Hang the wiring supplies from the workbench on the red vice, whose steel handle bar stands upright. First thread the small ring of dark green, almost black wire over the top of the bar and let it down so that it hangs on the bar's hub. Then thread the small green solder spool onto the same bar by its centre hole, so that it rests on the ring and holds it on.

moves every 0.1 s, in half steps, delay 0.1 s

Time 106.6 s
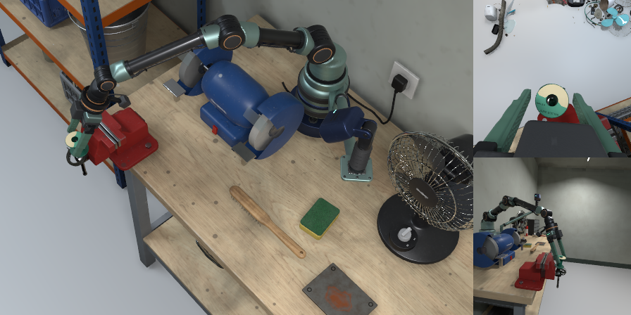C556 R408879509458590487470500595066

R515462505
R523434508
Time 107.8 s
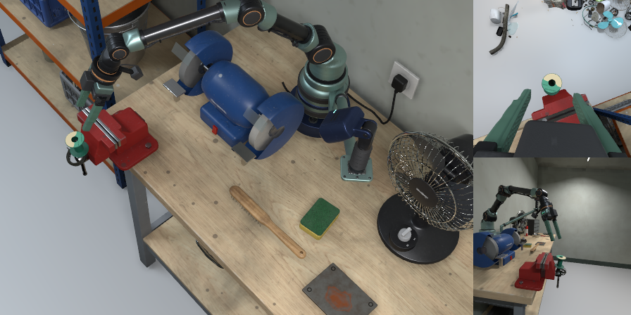C556 R417855512458590487470500595066

hold
hold
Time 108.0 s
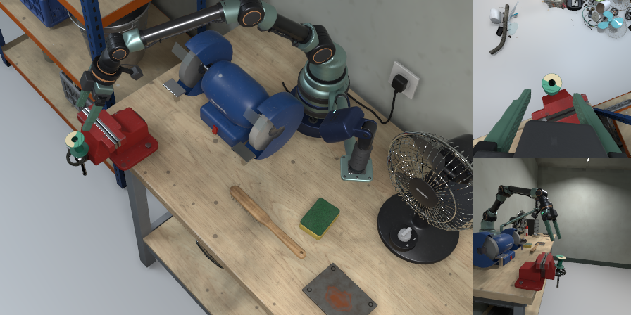C556 R417855512458590487470500595066

hold
hold
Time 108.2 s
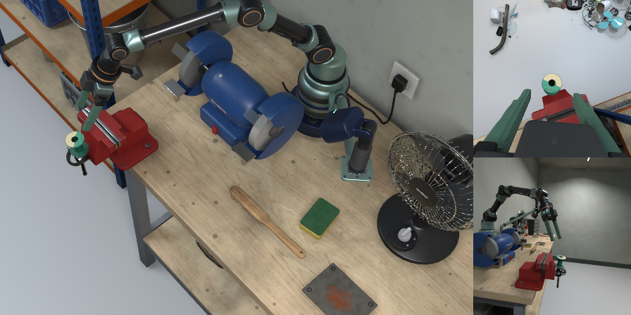C556 R417855512458590487470500595066

done
